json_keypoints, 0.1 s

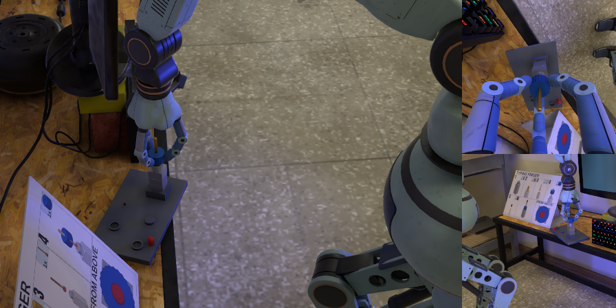R 475 -106 119, 3 2 -100, -72 69 -1, 27, tips 0 -21 147, 20 11 147, -17 10 146. Camera 87 908 1102, 17 -72 -67, -97 -25 2
{"arm": {"points": [470.7, -108.0, 238.6, 491.5, -122.1, 119.0, 457.6, -89.9, 118.4], "thumb": [0.0, -21.1, 146.7], "index": [19.9, 11.3, 146.9], "middle": [-17.2, 10.3, 146.5]}}

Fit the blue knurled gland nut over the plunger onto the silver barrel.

{"arm": {"points": [469.9, -108.2, 229.9, 485.5, -117.1, 110.2, 462.6, -95.4, 109.8], "thumb": [0.0, -14.1, 143.7], "index": [11.6, 5.3, 142.7], "middle": [-11.0, 6.2, 143.9]}}
